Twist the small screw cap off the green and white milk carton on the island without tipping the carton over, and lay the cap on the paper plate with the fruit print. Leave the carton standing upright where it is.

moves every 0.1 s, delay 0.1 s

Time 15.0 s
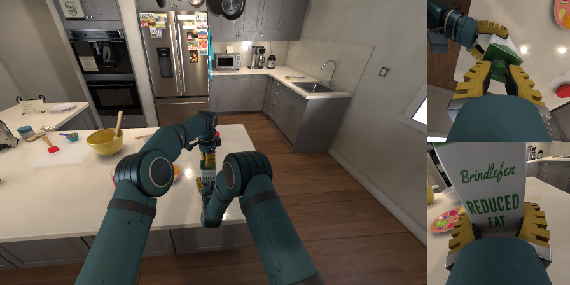C534 R494649396492501600600501508063e518570325 L493620398500600501456499590020e463565319

L500503501500479500500
L500503501500480500500
L500502501500480500500
L500502501500479500500
L500502501500479500500
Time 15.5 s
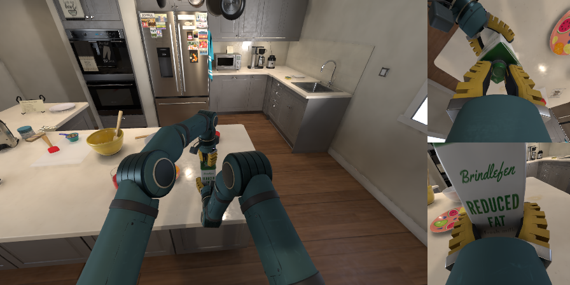C534 R494649396492500600600500508063e518570325 L493620398500600500426500567020e464564319

L500502502500479500500
L500502502500480500500
L500502502500480500500
L500503501500479500500
L500503501500479500500
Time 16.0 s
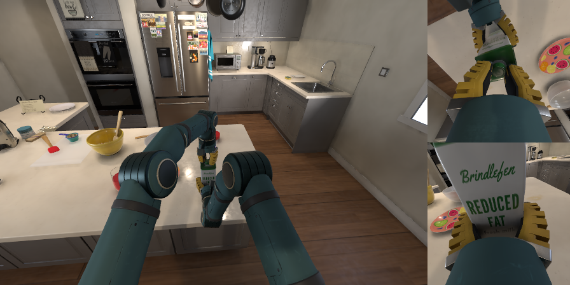C534 R494649396492501600600500508063e518570325 L493620398500600500407500536020e466564318

L500503501500479500500
L499503501500480500500
L499503501500480500500
L500503501500479500500
L500503501500479500500
